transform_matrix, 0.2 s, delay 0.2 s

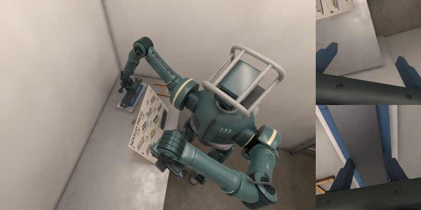R 96 -637 67, -16 -6 -98, 37 -93 0, 54. L 415 -28 455, 0 0 -100, 0 100 0, 110. Base. Camera 549 47 1073, -41 -37 -83, -67 74 0
right matrix: 0.913 0.375 -0.162 0.096 0.369 -0.927 -0.064 -0.637 -0.174 -0.002 -0.985 0.067; gripper: 0.054
left matrix: -1.000 0.000 0.000 0.415 0.000 1.000 0.000 -0.028 0.000 0.000 -1.000 0.455; gripper: 0.110
base: 0.000 0.000 0.000

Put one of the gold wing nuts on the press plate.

right matrix: 0.913 0.375 -0.162 0.097 0.369 -0.927 -0.066 -0.638 -0.174 0.000 -0.985 0.067; gripper: 0.069
